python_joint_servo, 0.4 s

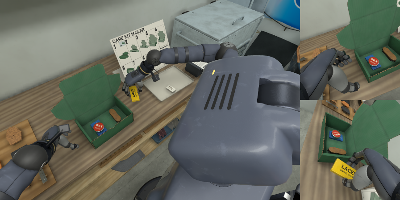R joints 92 59 -97 108 96 -48 -12, 516 -184 948, 0 -1 -100, 53 85 0, 34, tips 15 20 124, 23 69 125, 6 70 125, -10 43 56, -22 41 51. L joints 112 67 -119 127 66 -41 76, 483 173 980, -4 -41 -91, -100 8 1, 62, tips 15 -8 124, 21 -85 126, 4 -85 125, -13 -86 121, -28 -88 109. Torso joints 671. Base. Camera 83 173 1578, 42 -47 -78, -72 -70 4
right.servo_j([1.600, 1.036, -1.696, 1.892, 1.671, -0.837, -0.205])
right.gripper.move(0.034)
right.move_thumb(0.015, 0.020, 0.124)
right.move_index(0.023, 0.069, 0.125)
right.move_middle(0.006, 0.070, 0.125)
right.move_ring(-0.010, 0.043, 0.056)
right.move_little(-0.022, 0.041, 0.051)
left.servo_j([1.957, 1.162, -2.082, 2.219, 1.144, -0.709, 1.327])
left.gripper.move(0.062)
left.move_thumb(0.015, -0.008, 0.124)
left.move_index(0.021, -0.085, 0.126)
left.move_middle(0.004, -0.085, 0.125)
left.move_ring(-0.013, -0.086, 0.121)
left.move_little(-0.028, -0.088, 0.109)
torso.move(0.671)
base.move(0.000, 0.000, 0.000)

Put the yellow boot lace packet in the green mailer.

right.servo_j([1.569, 0.757, -1.658, 1.730, 1.804, -0.874, -0.426])
right.gripper.move(0.020)
right.move_thumb(0.017, 0.042, 0.119)
right.move_index(0.023, 0.059, 0.123)
right.move_middle(0.006, 0.060, 0.122)
right.move_ring(-0.010, 0.043, 0.055)
right.move_little(-0.021, 0.041, 0.051)
left.servo_j([1.961, 1.163, -2.081, 2.218, 1.153, -0.711, 1.321])
left.gripper.move(0.063)
torso.move(0.670)
